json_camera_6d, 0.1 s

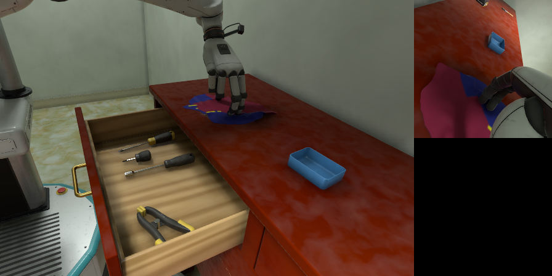R 63 -113 821, -5 86 52, 38 49 -78, 98, tips 22 4 176, 34 124 178, 9 121 178, -14 57 94, -31 56 85. Camera 1111, 5 -85 -52
{"arm": {"position": [0.063, -0.113, 0.821], "rotation": [0.926, -0.155, 0.345, 0.375, 0.494, -0.784], "gripper": 0.098, "thumb": [0.022, 0.004, 0.176], "index": [0.034, 0.124, 0.178], "middle": [0.009, 0.121, 0.178], "ring": [-0.014, 0.057, 0.094], "little": [-0.031, 0.056, 0.085]}}

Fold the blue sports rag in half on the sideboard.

{"arm": {"position": [0.065, -0.108, 0.817], "rotation": [0.926, -0.152, 0.345, 0.374, 0.487, -0.789], "gripper": 0.113, "thumb": [0.023, 0.001, 0.176], "index": [0.034, 0.126, 0.178], "middle": [0.009, 0.131, 0.178], "ring": [-0.014, 0.057, 0.094], "little": [-0.030, 0.056, 0.085]}}
